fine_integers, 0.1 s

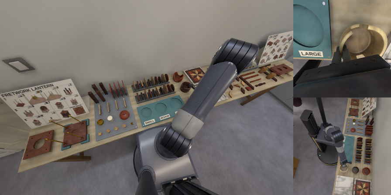R 334 -311 839, 0 0 -100, 45 -89 0, 7. Base. Head -12 57. Camera 9 138 1564, 53 -11 -84, -20 -98 0
33356,-31124,83859,-30531,-7259,50,712,0,0,0,-2024,10007

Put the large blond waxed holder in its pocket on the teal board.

33410,-31173,84701,-30557,-7266,37,0,4,-10,0,-2028,10006
